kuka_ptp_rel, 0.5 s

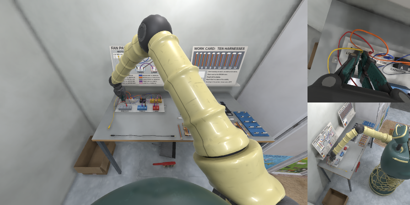R joints 124 -6 22 80 -47 -37 70, 918 4 68, 32 -11 -94, -32 -95 0, 8. Torso joints 580. Base. Head -18 40. Camera 131 -26 638, 73 -24 -64, -31 -95 0

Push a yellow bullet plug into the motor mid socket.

PTP_REL {A1 -1.09, A2 0.51, A3 0.15, A4 -2.23, A5 0.37, A6 -1.02, A7 -1.63}
GRIP(0.1)
